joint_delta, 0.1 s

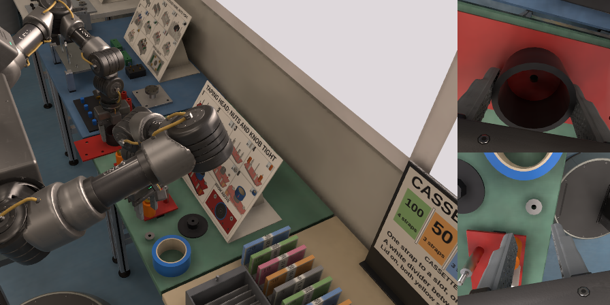R joints 116 14 -112 135 -62 7 98, 363 -117 123, 0 0 -100, -94 -34 0, 39. L joints 104 49 -122 124 -67 -4 72, 420 332 30, 0 0 -100, 100 1 0, 73. Torso joints 694. Camera 105 -903 1064, 40 63 -66, 87 -49 6

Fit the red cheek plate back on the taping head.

R500501500502500499501500 L524501509513485523513490
